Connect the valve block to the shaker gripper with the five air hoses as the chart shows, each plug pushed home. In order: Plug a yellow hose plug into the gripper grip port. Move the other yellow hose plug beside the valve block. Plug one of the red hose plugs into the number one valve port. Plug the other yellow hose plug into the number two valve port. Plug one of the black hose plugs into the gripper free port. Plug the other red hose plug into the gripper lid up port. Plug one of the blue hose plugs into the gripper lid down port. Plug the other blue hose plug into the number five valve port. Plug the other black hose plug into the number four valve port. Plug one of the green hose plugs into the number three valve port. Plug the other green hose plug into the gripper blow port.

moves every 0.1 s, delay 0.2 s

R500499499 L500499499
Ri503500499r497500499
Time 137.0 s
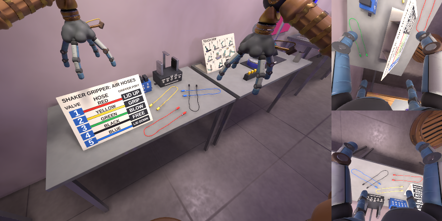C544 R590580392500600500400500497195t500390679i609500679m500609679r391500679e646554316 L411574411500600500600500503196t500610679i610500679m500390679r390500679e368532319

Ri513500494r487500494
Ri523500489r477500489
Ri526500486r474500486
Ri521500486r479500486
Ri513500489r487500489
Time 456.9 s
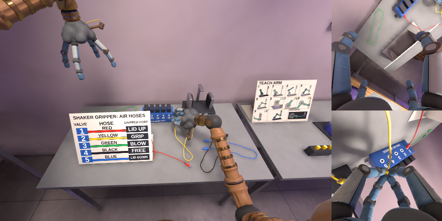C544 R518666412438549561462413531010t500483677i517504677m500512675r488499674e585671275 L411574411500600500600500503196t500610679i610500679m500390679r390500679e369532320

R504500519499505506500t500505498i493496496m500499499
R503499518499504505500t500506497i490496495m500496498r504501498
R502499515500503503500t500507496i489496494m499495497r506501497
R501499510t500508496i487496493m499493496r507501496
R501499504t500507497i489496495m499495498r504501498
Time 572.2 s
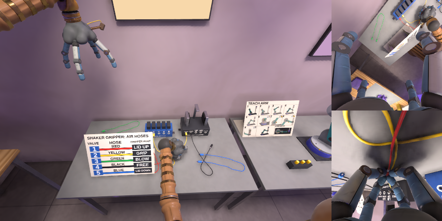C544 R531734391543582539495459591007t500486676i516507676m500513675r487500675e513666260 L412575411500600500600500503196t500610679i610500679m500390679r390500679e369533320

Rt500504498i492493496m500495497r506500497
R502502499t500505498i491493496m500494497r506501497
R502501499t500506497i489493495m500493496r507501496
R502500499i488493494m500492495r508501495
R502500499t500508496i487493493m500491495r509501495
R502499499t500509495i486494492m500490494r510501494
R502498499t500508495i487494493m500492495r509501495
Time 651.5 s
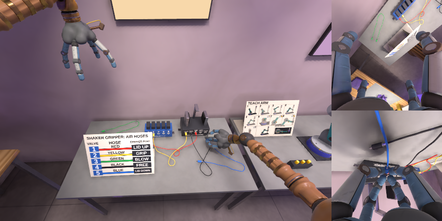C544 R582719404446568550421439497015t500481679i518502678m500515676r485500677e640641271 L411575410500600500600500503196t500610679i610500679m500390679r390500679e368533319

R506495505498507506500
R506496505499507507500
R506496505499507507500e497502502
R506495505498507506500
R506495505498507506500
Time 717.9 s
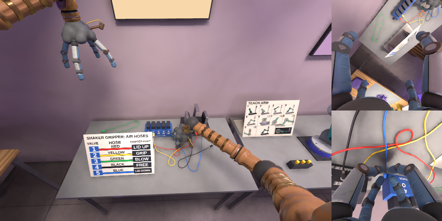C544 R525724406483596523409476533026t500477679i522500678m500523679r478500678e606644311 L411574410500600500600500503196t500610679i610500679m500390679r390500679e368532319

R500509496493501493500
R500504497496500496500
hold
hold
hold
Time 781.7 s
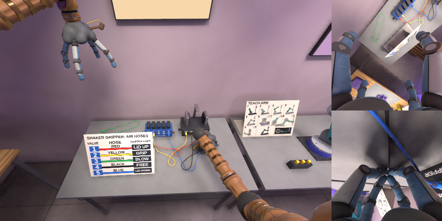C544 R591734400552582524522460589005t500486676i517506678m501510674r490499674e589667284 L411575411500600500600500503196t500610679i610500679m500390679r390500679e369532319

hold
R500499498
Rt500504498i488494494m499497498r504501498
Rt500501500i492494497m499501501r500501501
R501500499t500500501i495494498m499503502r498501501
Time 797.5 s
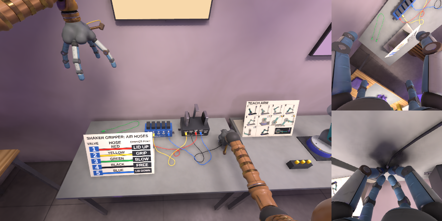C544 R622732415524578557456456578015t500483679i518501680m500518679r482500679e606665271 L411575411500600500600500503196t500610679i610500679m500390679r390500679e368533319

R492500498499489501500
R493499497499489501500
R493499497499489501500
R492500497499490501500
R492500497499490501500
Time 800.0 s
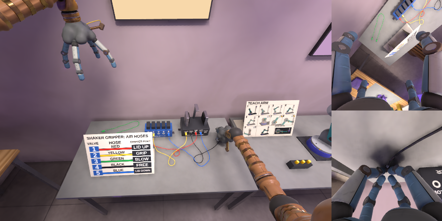C544 R614732424506582557436459565016t500482679i518500679m500518679r482500679e616658280 L411575411500600500600500503196t500610679i610500679m500390679r390500679e368533319

R503500511500505500500
R503499511500505500500
R502500511500505500500
R502499511501504499500
R502499508501504499500
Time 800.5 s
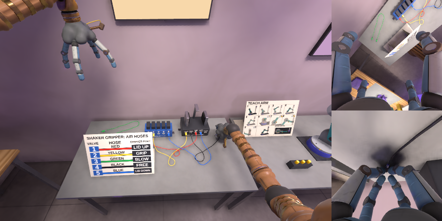C544 R616732431512582556443459572016t500482679i518500679m500518679r482500679e614655289 L411575410500600500600500503196t500610679i610500679m500390679r390500679e368533319

R501500506500503500500
Ri499497500
Rt500499500
R501500499
hold
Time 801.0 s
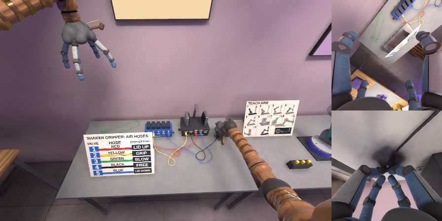C544 R616732434515582555447460574016t500482679i518500679m500518679r482500679e613653293 L411575410500600500600500503196t500610679i610500679m500390679r390500679e368532319

Ri499498500
R500499499t500498500i502498500m500503500r497500500
Rt500496500i503498500
R501500499i504498500
Rt500497500
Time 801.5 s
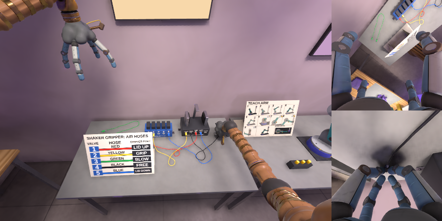C544 R616732434515582555447460574018t500481679i518499679m500518679r482500679e613653293 L411575410500600500600500503196t500610679i610500679m500390679r390500679e368533319

R501499499i503499500
Rt500500501
R500498499t500501500i501500500
Rt500503498i496501498m500496498r504500498
Rt500508496i489501495m500490495r510500495
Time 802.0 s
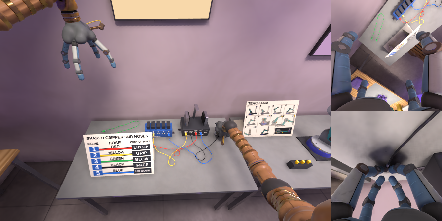C544 R617732434515582555447460574024t500477679i522499678m500521679r479500679e613653293 L411575410500600500600500503196t500610679i610500679m500390679r390500679e368532319

Rt500509495i485501493m500487493r513500493
Rt500508496i487500493m500488493r512500493
Rt500503498i495499497m500496498r504500498
Rt500498501i503500502m500502502r498501502
Rt500495502i506501503m500505503r495501503
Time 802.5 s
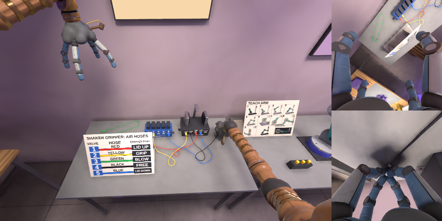C544 R617732434515582555447460574007t500485675i512500674m500511674r489499673e613653293 L411575410500600500600500503196t500610679i610500679m500390679r390500679e368532319

Rt500494504i510500506m500509505r490501505
Ri511499506m500508503
Ri512498506
Ri508498504
Ri502499501
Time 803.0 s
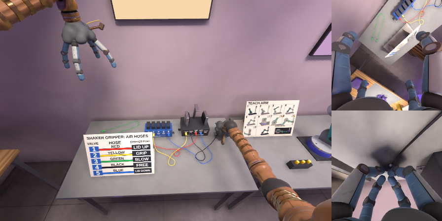C544 R617731435515582555447460574021t500479679i517502677m500519678r481500678e613653293 L411575410500600500600500503196t500610679i610500679m500390679r390500679e368532319

R500499498500501500500
R500499498500503500500i499499499
R499499498500505500500i499499499
R498499498500507500500i498499499
R498499498501510500500
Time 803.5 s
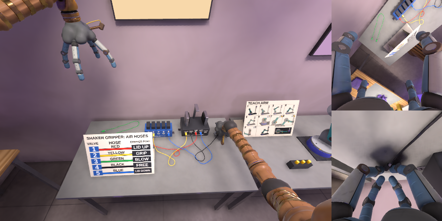C544 R617732434517582555449460576024t500478679i523500680m500521679r479500679e612654293 L411575410500600500600500503196t500610679i610500679m500390679r390500679e368532319

R498499498501511500500
R498498497500511499500
R498498497500511499500i499500500
R498498498500511500500
R498499498500509500500
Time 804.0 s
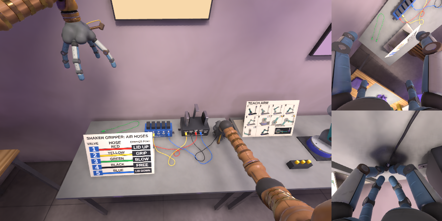C544 R616732433527582551464459584024t500478679i522499679m500521679r479500679e607655294 L411575410500600500600500503196t500610679i610500679m500390679r390500679e368532319

R500499498500506499500
R500499498500503500500
hold
hold
hold
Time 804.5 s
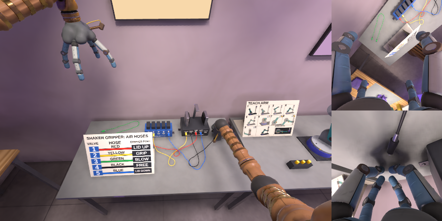C544 R616731433532582547475459588024t500478679i521499679m500521679r479500679e605655296 L411575410500600500600500503196t500610679i610500679m500390679r390500679e368532319

R500496496501499499500
R500493492502498498500
R498490488503497498500
R496488486503496498500
R493491485503498498500e499508484
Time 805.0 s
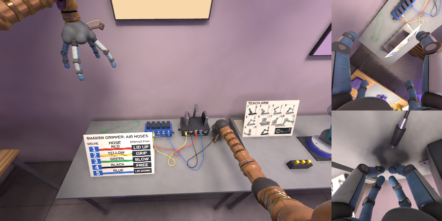C544 R616730431533581549473459587024t500478679i521499679m500521679r479500679e605657293 L411575410500600500600500503196t500610679i610500679m500390679r390500679e368532319

R490495484502501498500
R488498482502503499500
R488498481502503499500
R489498481502504499500
R488499483501504499500
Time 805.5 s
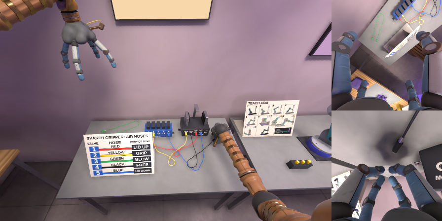C544 R611726423534577553470455584024t500478679i521499679m500521679r479500679e602664282 L411575410500600500600500503196t500610679i610500679m500390679r390500679e368533319

R487501485501504499500
R486502488500505499500
R484504493499507500500
R482507498499507500500
R487508501500504500500
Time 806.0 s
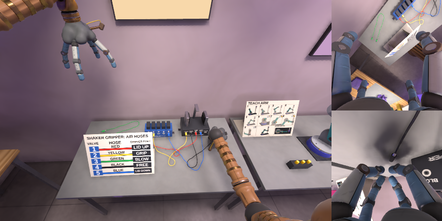C544 R605726415539576552476454585024t500478679i521499679m500521679r479500679e594669275 L411575410500600500600500503196t500610679i610500679m500390679r390500679e368533319

R494507501
hold
hold
hold
R500500499
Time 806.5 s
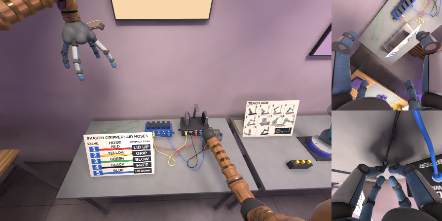C544 R599730415543576549482454587024t500478679i521499679m500521679r479500679e591669278 L411575410500600500600500503196t500610679i610500679m500390679r390500679e368533319

hold
R501500499499502501500
R501500498498504502500
R501500497497504502500
R502500497497504502500
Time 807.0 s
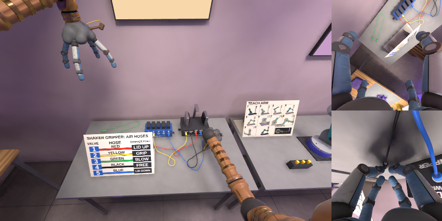C544 R599730415543577548483455588024t500478679i521499679m500521679r479500679e592668279 L411575410500600500600500503196t500610679i610500679m500390679r390500679e368533319

R502500498498504503500
R501500497498504503500
R501500498
hold
hold
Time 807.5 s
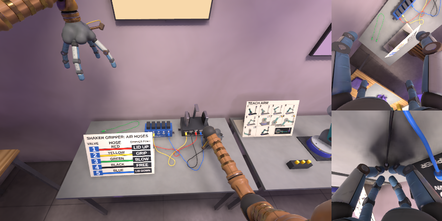C544 R600731414543581541492458591024t500478679i521499679m500521679r479500679e592667283 L411575410500600500600500503196t500610679i610500679m500390679r390500679e368533319

hold
R501501499
R501503499
R501503499
R500503499
R500503499
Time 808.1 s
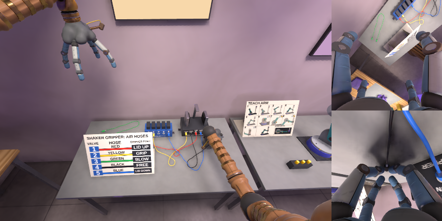C544 R600732414543581540493459591024t500478679i521499679m500521679r479500679e592667283 L411575410500600500600500503196t500610679i610500679m500390679r390500679e368533319

R500503499
R500504499
R500504499e504497505
R500504499
Rt500497501i501499500
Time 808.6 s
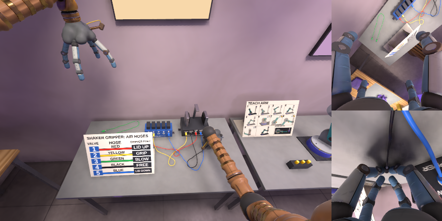C544 R600733414543581540493459591022t500480678i521501679m500521679r479500679e592667283 L411575410500600500600500503196t500610679i610500679m500390679r390500679e368533319

hold
Rt500496502i501498500
Rm500498500r503500500
Rt500497502m500496500r505500500
Rm500495500
Rt500498501i499499500m500499500r502500499
Rt500502499i493498497m500495496r506500496
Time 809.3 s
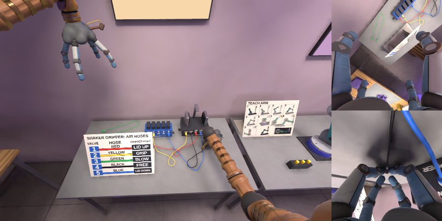C544 R600733414543581540493459591019t500481677i521501678m500520679r481500679e593666284 L411575411500600500600500503196t500610679i610500679m500390679r390500679e369533320

Rt500506497i488498494m500490493r511500493
R500502499t500508496i485498492m500487492r513500492
R501500499m500491495
Rr507501496
R501499499t500504498i490495495m499497499r504502498
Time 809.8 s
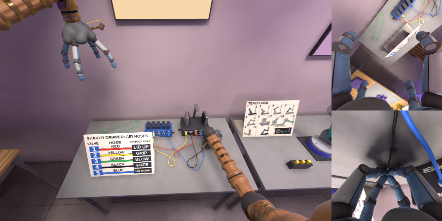C544 R600734414543581540493459591007t500484676i517504677m501510673r491499674e593666283 L411575411500600500600500503196t500610679i610500679m500390679r390500679e368533319

Rt500501500i495495498m499501501r499502501
Rt500500501i496495498m499503501r498502501
R501499499m499502501
Rt500501499i495496497m499500500r500501500
Rt500503498i493496496m499497499r502501499
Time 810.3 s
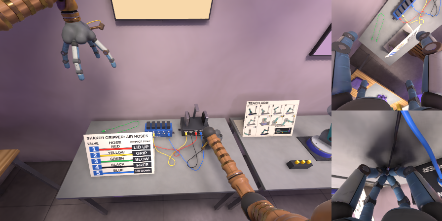C544 R600733414543581540493459591009t500483677i518504677m501512675r490499675e593666283 L411575410500600500600500503196t500610679i610500679m500390679r390500679e368533319

Rt500501499i495496498m499500500r500501500
R500499498i496496498
R500498498
R500498499
R500498499
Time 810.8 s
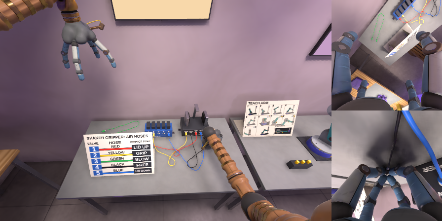C544 R600733414543581540493459591011t500483677i518504677m501513675r489500675e593667283 L411575410500600500600500503196t500610679i610500679m500390679r390500679e368533319

R500497499
hold
R500497499501500499500
R500496499503500497500
R500496499504500496500
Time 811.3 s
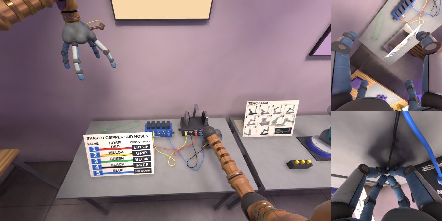C544 R600732413543581540493459591012t500482677i518503677m500514675r489500675e593667283 L411575410500600500600500503196t500610679i610500679m500390679r390500679e368533319

R500496498503500497500
hold
R501499499501500499500
hold
hold
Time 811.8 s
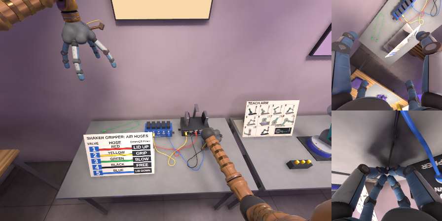C544 R600731414546577544491455589012t500482677i518503677m500514675r489500675e591668281 L411575410500600500600500503196t500610679i610500679m500390679r390500679e368533319

R501497498501501499500
R500495497503501498500
R499494497506501497500
R499492497507501496500
R498491497507502496500t500503499i495497498m500498500r502500500
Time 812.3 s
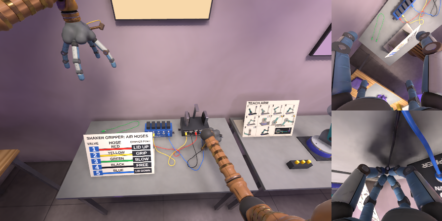C544 R600730413548575545491453588012t500482677i518503677m500514675r489500675e590669279 L411575410500600500600500503196t500610679i610500679m500390679r390500679e368532319

R499491497507502496500m500499500r501500500
R498491498508503497500t500504498i494497497m500497499r502500499
R499491499508504499500t500503499i496497498m499499500r500500499
R498492500507504500500
R499491501507505501500r500501500
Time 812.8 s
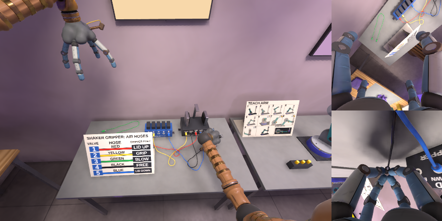C544 R599725413555565553490442581012t500482678i517503677m501513676r489500676e586672274 L411575410500600500600500503196t500610679i610500679m500390679r390500679e368533319

R498491500507505501500i495497498m500499499r501501500
R498492499506505501500
R498492499507506501500
R497491500507506501500
R496492500507505501500
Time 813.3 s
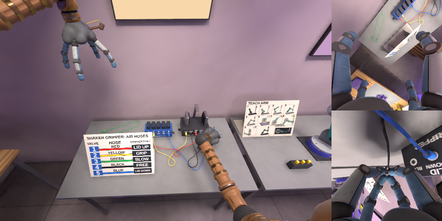C544 R598720413559559556499432573012t500482678i517503677m501513676r489499675e583672273 L411575410500600500600500503196t500610679i610500679m500390679r390500679e368533319

R497492500507505501500
R497492501506505502500
R498491502505506503500
R499490502505506503500
R497490501505506503500e506495514
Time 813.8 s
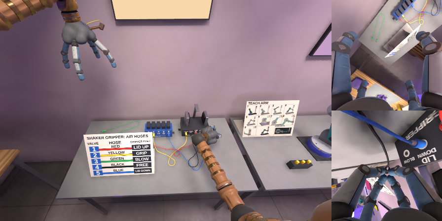C544 R596716414563554556508423564012t500482678i517503677m501513676r489499675e581673274 L411575410500600500600500503196t500610679i610500679m500390679r390500679e368533319

R497490501504507503500
R497491502504506504500t500503498i496498498m499498499r502501499
R496494503505506504500t500503498i496500498m499496498r504500498
R501499499500500500500t500498502i504500503m499504503r495500503
Rt500497502i504500502m500504502r496500502
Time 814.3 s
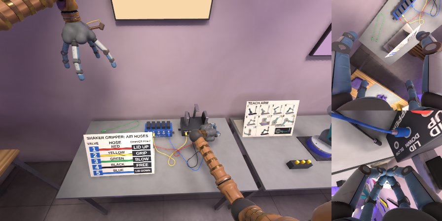C544 R594711416566553553520419555009t500485677i513500676m501513676r489500675e582671279 L411575410500600500600500503196t500610679i610500679m500390679r390500679e368532319

R502501497t500501500i499500500m500499500r501500500
Rt500506497i492500496m500492496r508500496
Ri491500496m500491496r509500496
Rt500504498
R501500498499498499500t500502499i497500498m500496498r503501498
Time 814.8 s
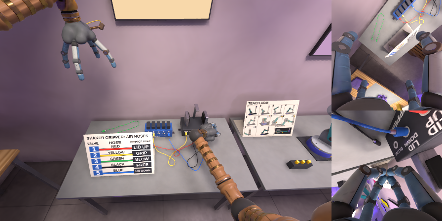C544 R594711415566553553520419555008t500486677i513500676m500513676r489499676e582671279 L411575410500600500600500503196t500610679i610500679m500390679r390500679e368532319

R502501497497495499500t500499500i502501500m500501500r498501500
R503502496496491499500t500496502i506501503m500505502r493501503
R503504495494488498500t500496502i506501503m500506502r493500503
R503505495493487497500
R502506495493486497500m500503501r497500501
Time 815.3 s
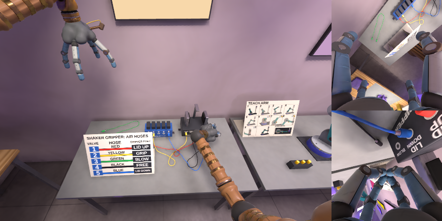C544 R595712415562555557513422561011t500484678i515500677m500515677r486500677e582673273 L411575410500600500600500503196t500610679i610500679m500390679r390500679e368532319

R502506496494486497500e501503487
R501507496494486497500
R502506497493487497500
R500507497493487498500
R499508497493486498500
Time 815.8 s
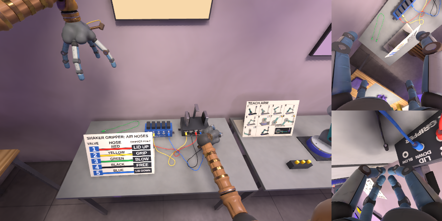C544 R595715414550559563493430571017t500482679i518500678m500518678r482500679e580675266 L411575411500600500600500503196t500610679i610500679m500390679r390500679e368533319

R497509497493486497500
R497510498493487497500
R496511499493487498500
R497512501494488498500e520495506
R498513503495489498500
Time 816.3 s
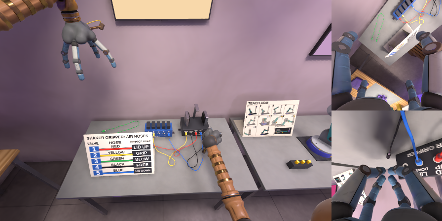C544 R593720413537565566470441575017t500482679i518500678m500518678r482500679e581675263 L411575411500600500600500503196t500610679i610500679m500390679r390500679e368533319

R498513504495491499500
R498511505497494499500
R499507504498497500500
hold
hold
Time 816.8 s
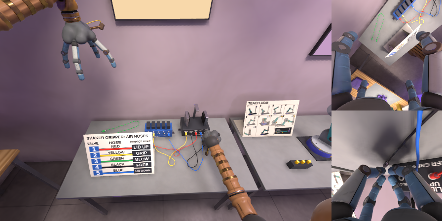C544 R591728415528570566454450573017t500482679i518500678m500518678r482500679e589673266 L411575411500600500600500503196t500610679i610500679m500390679r390500679e368533319

hold
hold
R500500498
R500502498
R500504498
R501504498
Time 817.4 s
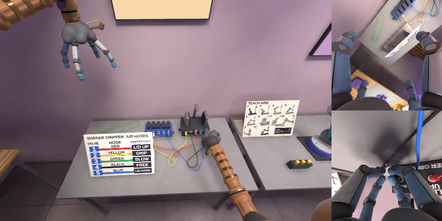C544 R591728416527571565454450573017t500482679i518500678m500518678r482500679e590672267 L411575410500600500600500503196t500610679i610500679m500390679r390500679e368532319

R501503498
R501502498
R501502498
R500503499
R500504499
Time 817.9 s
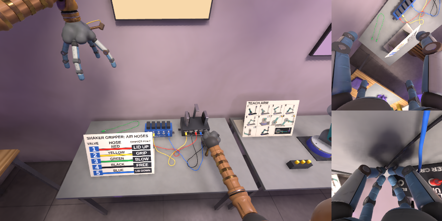C544 R591731415527571565454450573017t500482679i518500678m500518678r482500679e589672266 L411575411500600500600500503196t500610679i610500679m500390679r390500679e368532319

R501503499
R501503498
hold
hold
Rt500499501
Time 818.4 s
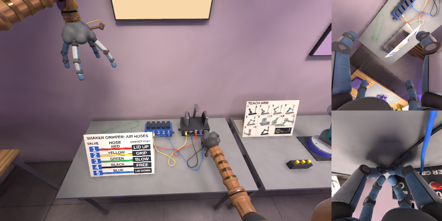C544 R591733415527571565454450573017t500482678i518501678m500518678r482500679e589673266 L411575411500600500600500503196t500610679i610500679m500390679r390500679e368532319

hold
R501500498500501500500
R503499497500503500500t500498501
R506499495500506500500
R508499493500509500500
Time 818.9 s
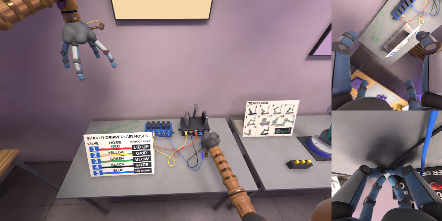C544 R591733415528571565455450574016t500483678i518501678m500518678r482500679e588673266 L411575411500600500600500503196t500610679i610500679m500390679r390500679e368533319

R508500491500510500500t500498501
R508499492500511500500
R510499492499511500500
R510499491499511500500
R511500489499511501500
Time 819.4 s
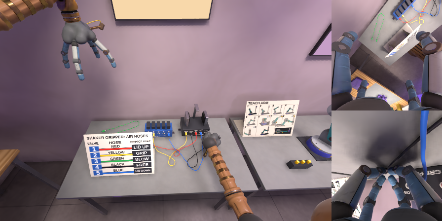C544 R595732412537571560467450580017t500482679i518501679m500518678r482500679e585673267 L411575411500600500600500503196t500610679i610500679m500390679r390500679e368532319

R509500489499511501500
R509500488499511501500t500498500
R508500488499510501500e504497507
R509500487499511501500
R510500487499511501500
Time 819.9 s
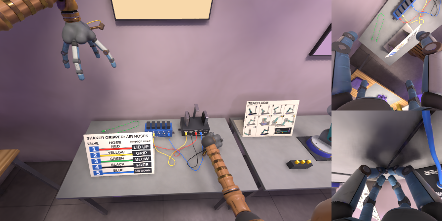C544 R600733406547573549485451586017t500482679i518501679m500518678r482500679e583674268 L411575411500600500600500503196t500610679i610500679m500390679r390500679e368533319

R509500487499510501500
R509500487499510501500
R508500488499510500500t500499501
R506500490499508500500
R504499493499505500500
